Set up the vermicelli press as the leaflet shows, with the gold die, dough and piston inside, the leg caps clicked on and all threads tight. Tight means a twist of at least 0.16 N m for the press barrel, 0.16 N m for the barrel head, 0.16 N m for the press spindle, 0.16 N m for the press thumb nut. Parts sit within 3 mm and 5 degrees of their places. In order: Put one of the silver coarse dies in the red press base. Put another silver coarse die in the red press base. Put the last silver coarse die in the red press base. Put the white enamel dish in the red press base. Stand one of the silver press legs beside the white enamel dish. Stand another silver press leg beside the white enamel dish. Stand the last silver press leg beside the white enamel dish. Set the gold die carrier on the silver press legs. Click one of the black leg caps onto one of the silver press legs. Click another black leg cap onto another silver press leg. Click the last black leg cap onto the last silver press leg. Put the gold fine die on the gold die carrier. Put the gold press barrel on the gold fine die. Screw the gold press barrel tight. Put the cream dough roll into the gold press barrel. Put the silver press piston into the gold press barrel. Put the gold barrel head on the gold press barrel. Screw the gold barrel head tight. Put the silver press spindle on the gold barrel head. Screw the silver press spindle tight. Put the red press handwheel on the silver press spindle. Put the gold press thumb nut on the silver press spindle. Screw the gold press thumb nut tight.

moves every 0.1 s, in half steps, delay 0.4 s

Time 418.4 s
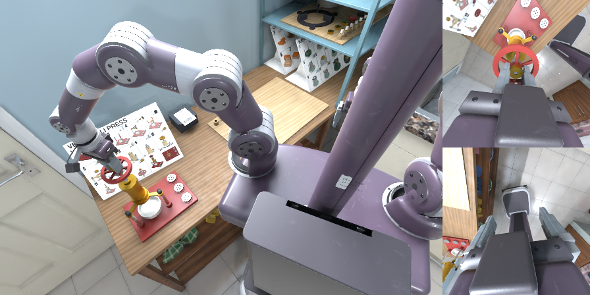C553 R595665386500600500590500457094e593549349 L398653353501600501577499436028e454556347

L502498498500558500500
L502498498500520500500
hold
hold
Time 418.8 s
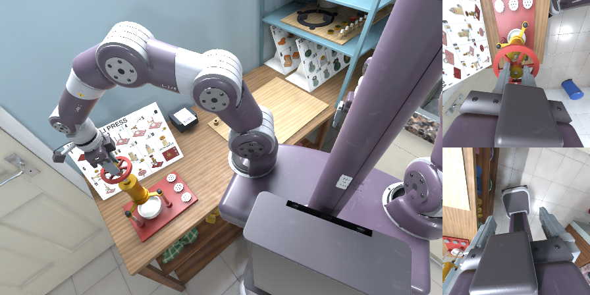C553 R595665386500600500590500457094e593549349 L398653353502600501517500401028e454556347

hold
hold
hold
L504498498
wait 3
L502498498502500500514
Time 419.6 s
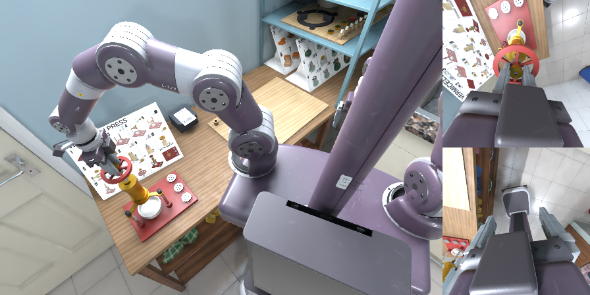C553 R595665386500600500590500457094e593549349 L398653353502600501513500401028e454556347

hold
hold
hold
L502498498500478500500
L502498498498436500500
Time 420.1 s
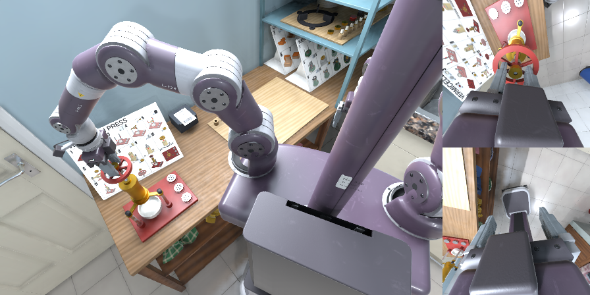C553 R595664386500600500590500457094e593549349 L398653352501600501513501401042e454556347

L502498500498406500500
L502498500500398500500
L502498498500398500500
L502498498498398500500
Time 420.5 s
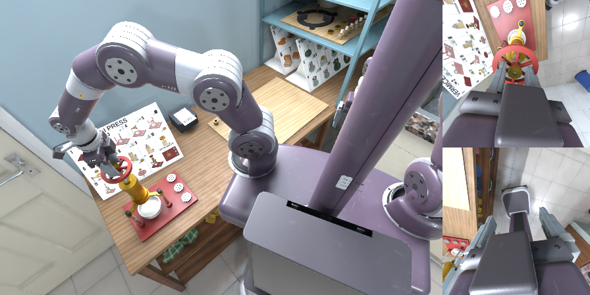C553 R595664386500600500590500457094e593549349 L398653352501600501544500410042e454556347

L502498500498398498500
L502498500500396498500
L500498498500396500500
L502498498500398500500
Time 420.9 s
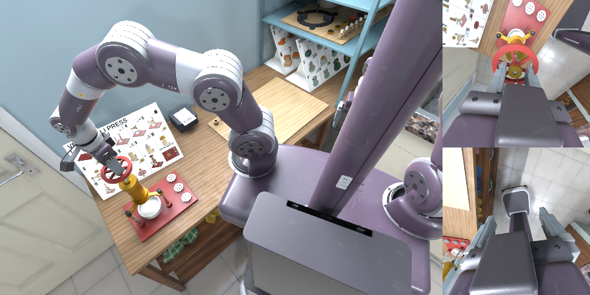C553 R595664386500600500590500457094e593549349 L398653352501600501591500458042e455555347

L502498498500398500500
L502498498498396500500
L502498500498398498500
L502498500500398498500
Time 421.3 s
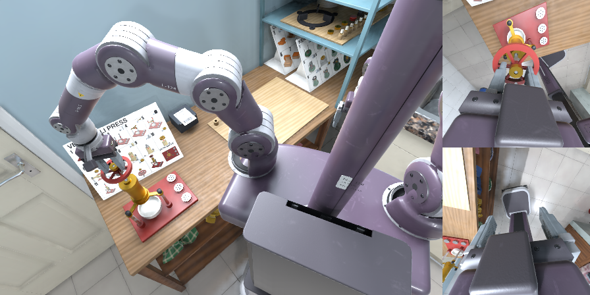C553 R595664386500600500590500457094e593549349 L398653352501600501594499534042e454555347

L502498500500398500500
L502498498500396500500
L504498498500398500500
L504498498500398500500
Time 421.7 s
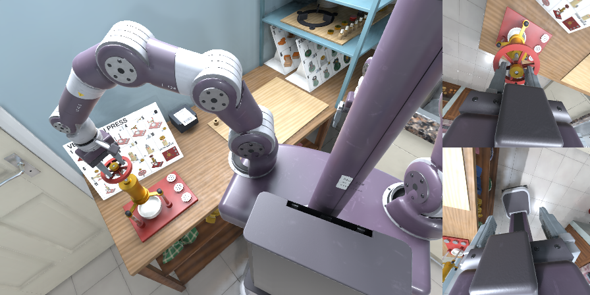C553 R595664386500600500590500457094e593549349 L398653352501600501533499594042e454556347

L502498500500396500500
L502498500500398498500
L502498500500398498500
L502498498498398500500
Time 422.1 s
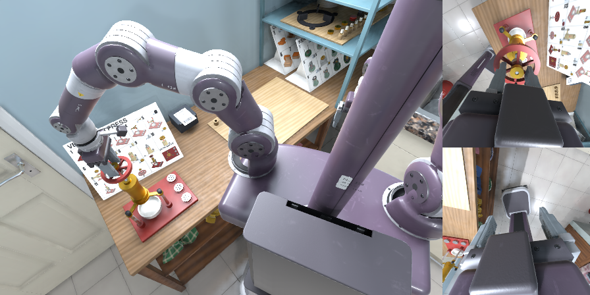C553 R595664386500600501590500457094e593549349 L398653352501600501465500594042e454555347

L502498498498398500500
L502498498500398500500
L502498498500396500500
L502498500500398500500
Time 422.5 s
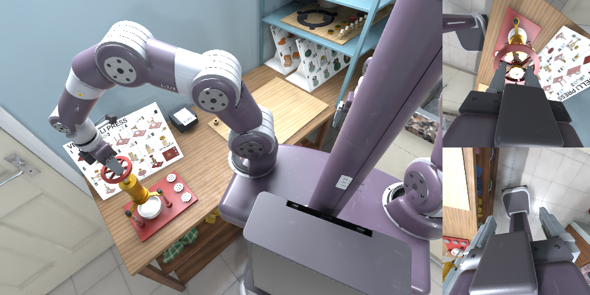C553 R595664386500600500590500457094e593549349 L398653352502600500406501533042e454555347

L502498500500398500500
L502498498498398500500
L502498498498420500500
L502498500500462500500
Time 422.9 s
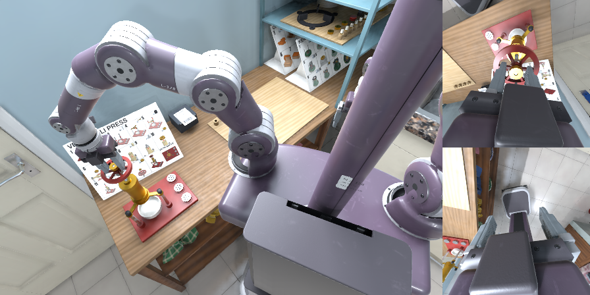C553 R595664386500600500590500457094e593549349 L398653353502600501410502456042e454555347

hold
hold
L502498498500500500474
hold
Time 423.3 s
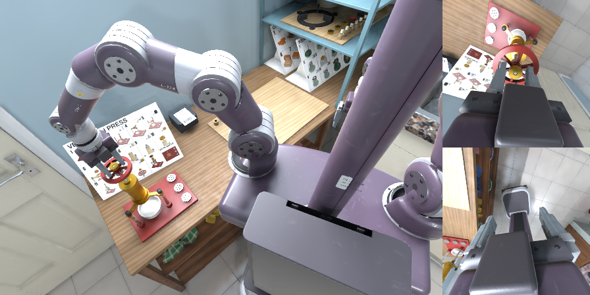C553 R595664386500600500590500457094e593549349 L398653353502600501439502421042e454555347

hold
hold
hold
hold
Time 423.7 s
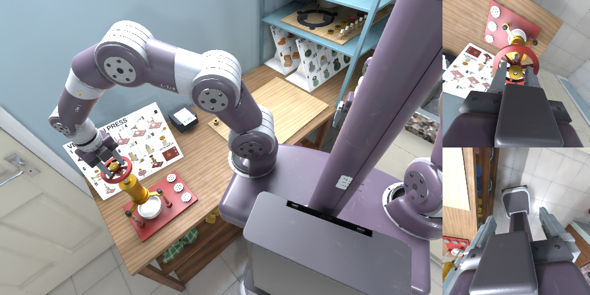C553 R595665386500600500590500457094e593549349 L398652352502600501439502421028e454555347

L502500498500544500500
L500500498500588502500
L500500498502602502500
L500500498502602500500
L500500498500602500500
L502498498500602502500
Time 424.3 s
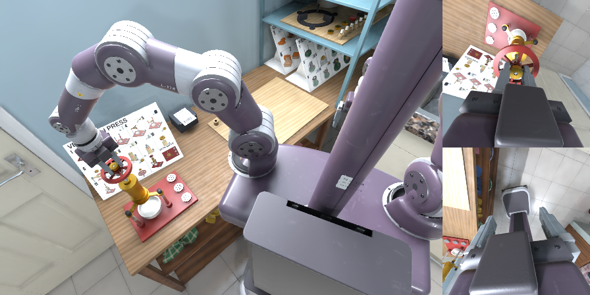C553 R595664386500600500590500457094e593549349 L398653352502600501423502437028e454555347

L502500500502604500500
L502500500502604500500
L502498498502602500500
L502498498500602502500
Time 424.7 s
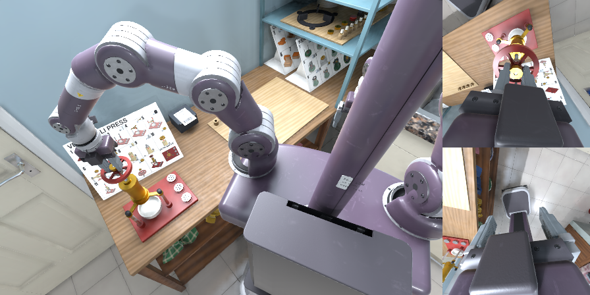C553 R595665386500600500590500457094e593549349 L398653352501600500402501519028e454555347

L500500500500602502500
L502500500502604500500
L502500500502604500500
L502498498500604500500
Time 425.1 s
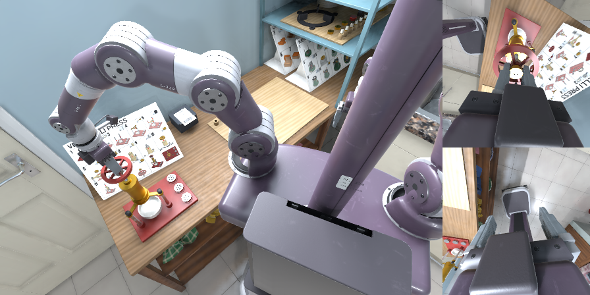C553 R595664386500600500590500457094e593549349 L398653352502600501436500577028e454555347

L502498498500602500500
L502498500502602500500
L504498500502604502500
L504498498502604502500
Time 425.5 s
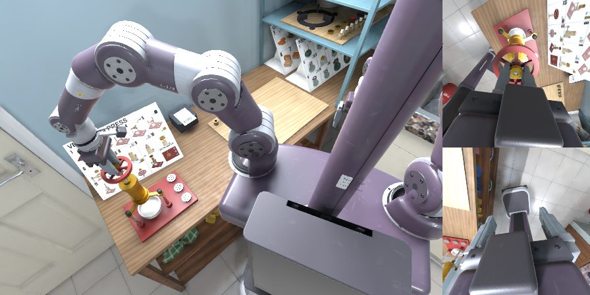C553 R595665386500600500590500457094e593549349 L398653353501600500520499598027e454556347

L502498498500602500500
L502498498500602500500
L502498498500604502500
L504498498500604502500
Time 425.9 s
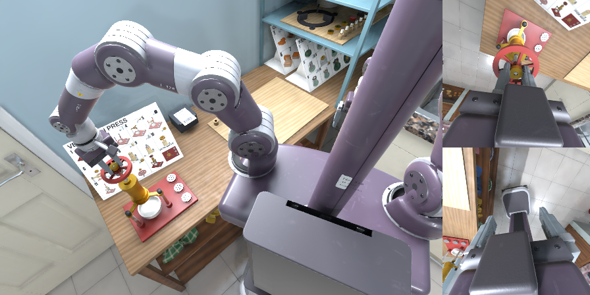C553 R595664386500600500590500457094e593549349 L398653353501600501583499556027e454555347

L502498498502604500500
L502498498502602500500
L502498498502602502500
L502498498502604502500
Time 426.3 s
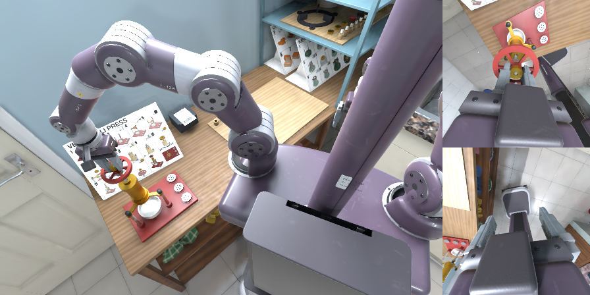C553 R595665386500600500590500457094e593549349 L398653353501600501598499481027e454555347

L502498498502604502500
L502500498502596502500
L502500498500558502500
L502498498500520500500
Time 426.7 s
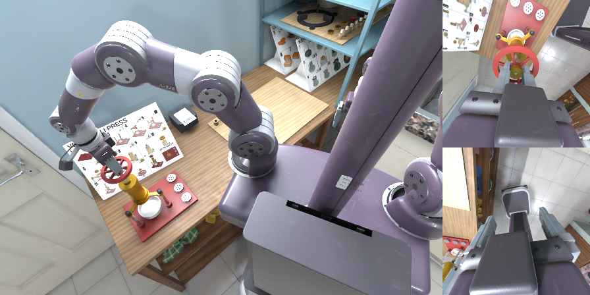C553 R595664386500600500590500457094e593549349 L398653353502600501564500423027e454555347

hold
hold
hold
L502498498500500500515
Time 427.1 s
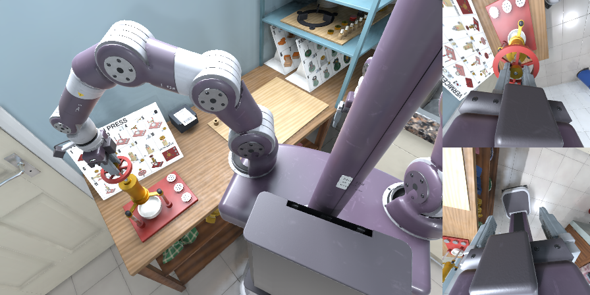C553 R595665386500600500590500457094e593549349 L398653353501600501513501401027e454555347

L502498498500500500514
hold
hold
L502498500500484500500
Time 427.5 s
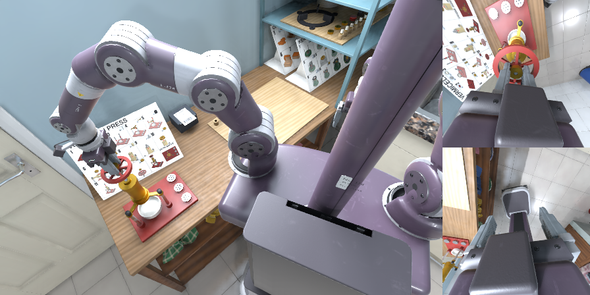C553 R595664386500600500590500457094e593549349 L398653353502600501513501401042e454555347

L502498500500444500500
L502498498500410500500
L502498498500398500500
L502498498500398500500
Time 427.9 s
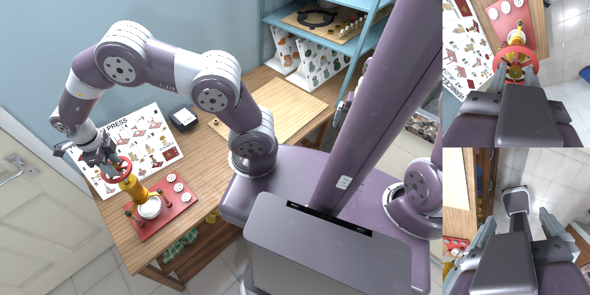C553 R595664386500600500590500457094e593549349 L398653353502600501518501402041e454555347

L502498498498398500500
L502498498498398498500
L502498500500396498500
L502498500500396500500
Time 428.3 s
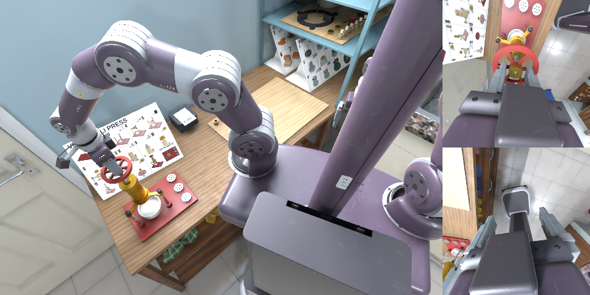C553 R595664386500600500590500457094e593549349 L398653353501600501579500438041e454555347

L502498498498398500500
L502498498498398500500
L502498498500398500500
L502500500500398498500
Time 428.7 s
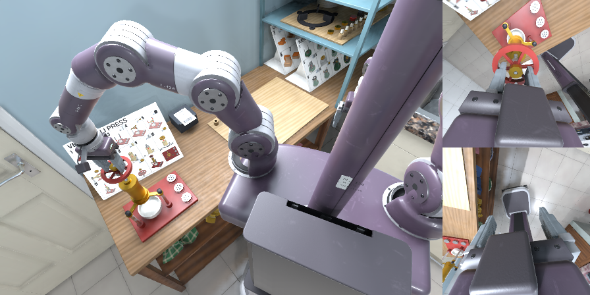C553 R595664386500600500590500457094e593549349 L398653353501600501599499512041e454555347

L502500500500398498500
L502498498500398500500
L502498498500396500500
L502498498500396500500
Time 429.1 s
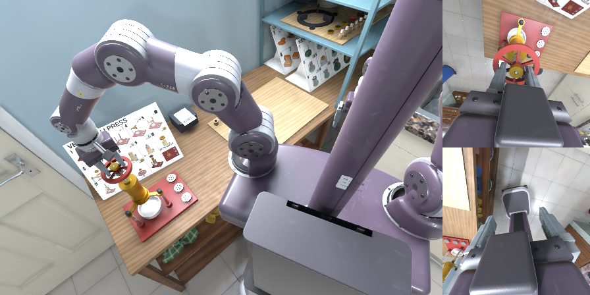C553 R595664386500600500590500457094e593549349 L398653353501600501554499584041e454555347

L502498498500398500500
L502498498500396498500
L502498500500398498500
L502498500498398500500
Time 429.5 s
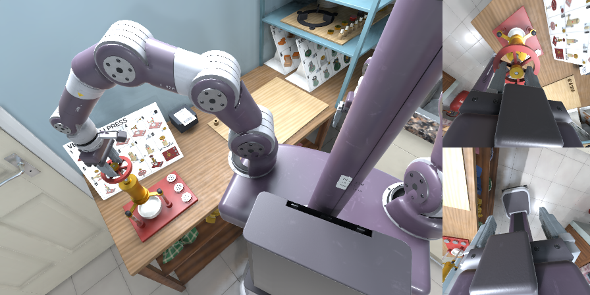C553 R595664386500600500590500457094e593549349 L398653352501600501488499599041e454555347

L502498498498396500500
L502498498500398500500
L502498500500398500500
L502498500500414500500
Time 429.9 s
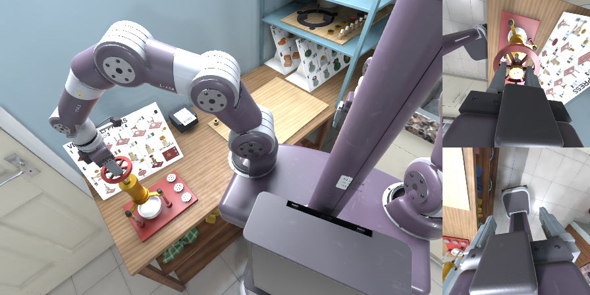C553 R595664386500600500590500457094e593549349 L398653352502600500421501561041e454555347

L502498498500454500500
L502498498500486500500
hold
L502498500500502500475
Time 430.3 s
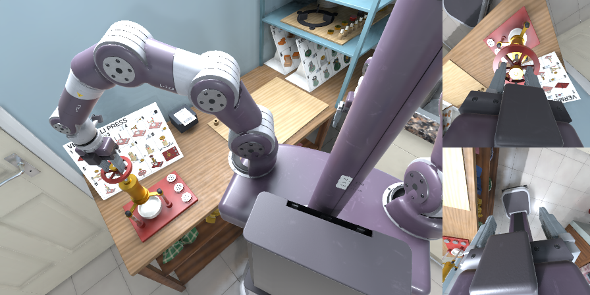C553 R595664386500600500590500457094e593549349 L398653353502600501401502489041e453555347

hold
hold
L502498498500500502500
hold
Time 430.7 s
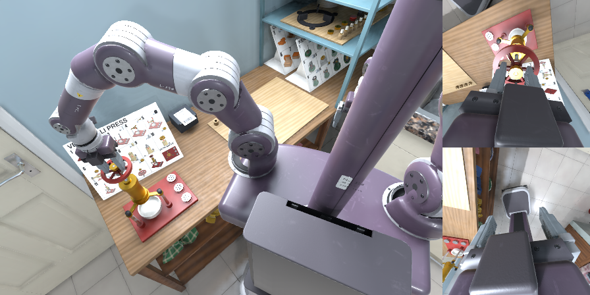C553 R595664386500600500590500457094e593549349 L398653353502600501401502487036e453555347

hold
L502498498500544500500
L502498498500590500500
L502498500502606500500
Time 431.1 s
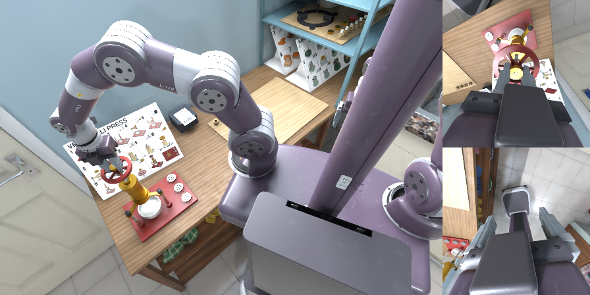C553 R595664386500600500590500457094e593549349 L398653352501600501401501487027e454555347

L502498500502606500500
L502498498500606500500
L502498498500604502500
L502498498502606502500
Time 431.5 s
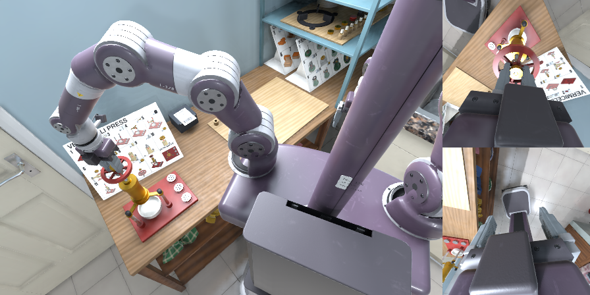C553 R595664386500600500590500457094e593549349 L398653353501600501408501539027e454555347

L504498498502606500500
L502498498502606500500
L502500498502606500500
L502502498502606500500
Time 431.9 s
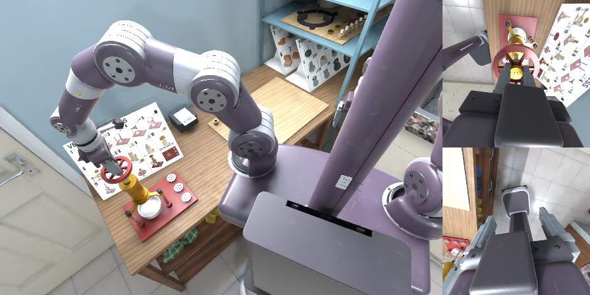C553 R595665386500600500590500457094e593549349 L398653353501600500464500593026e454555347

L504504498502606500500
L504504498502606500500
L502506498502604500500
L502508498502590500500
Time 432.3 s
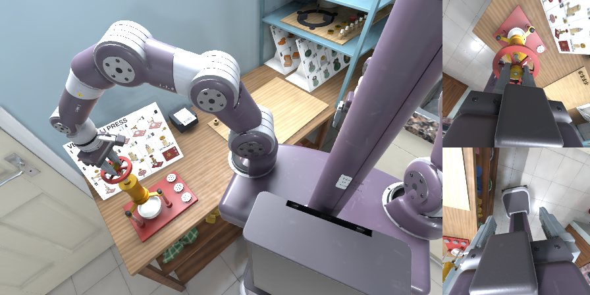C553 R595665386500600500590500457094e593549349 L398653353501600500543499590026e453555347

L502508498500574500500
L502508496500558500500
L502508496500546500500
L502508496500530500500
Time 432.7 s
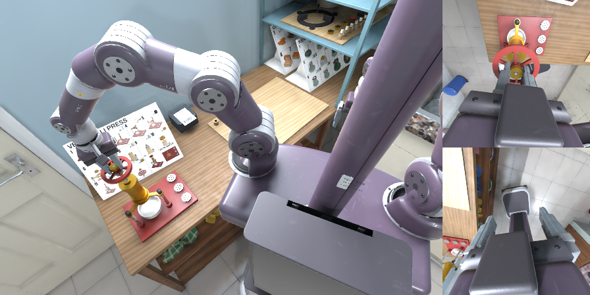C553 R595665386500600500590500457094e593549349 L398653353501600501595499530026e453555347

L502508498500516500500
L502508496500508500500
L502508496500508500500
L502508496500508500500
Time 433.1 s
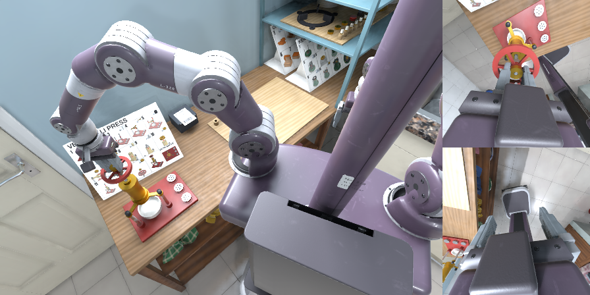C553 R595665386500600500590500457094e593549349 L398653353501600501600499503026e453556347

L502508498500508500500
hold
hold
hold
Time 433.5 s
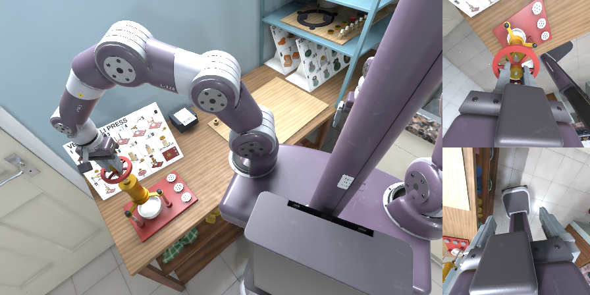C553 R595665386500600500590500457094e593549349 L398653353501600501600499497026e453555347

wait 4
L502504496
L502498496500498498515
L502496498500498500513
hold
L504496498500500500500
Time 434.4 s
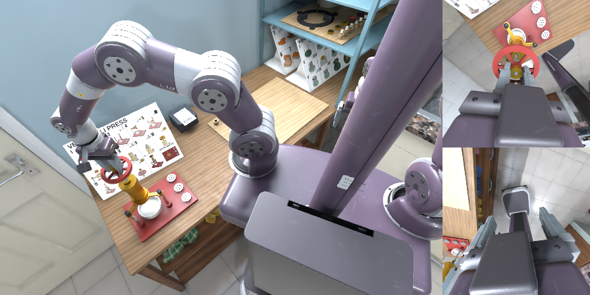C553 R595665386500600500590500457094e593549349 L398653353500600501600500495026e453555347

hold
hold
L502496498
L502484498
